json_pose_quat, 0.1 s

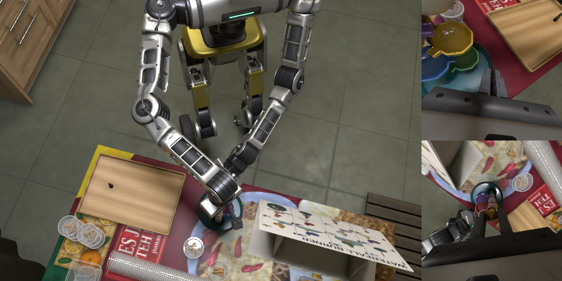R 587 -192 948, 0 0 -100, 44 -90 0, 25. L 484 -196 753, 23 -67 -71, -95 -32 -1, 7. Camera 821 -287 2070, -36 10 -93, 26 97 0
{"right": {"position": [0.587, -0.192, 0.948], "rotation": [0.001, 0.974, 0.225, 0.001], "gripper": 0.025}, "left": {"position": [0.484, -0.196, 0.753], "rotation": [0.219, 0.748, -0.541, 0.315], "gripper": 0.007}}

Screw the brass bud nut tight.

{"right": {"position": [0.587, -0.191, 0.947], "rotation": [-0.003, 1.000, -0.008, 0.000], "gripper": 0.000}, "left": {"position": [0.484, -0.197, 0.753], "rotation": [0.223, 0.747, -0.543, 0.313], "gripper": 0.000}}
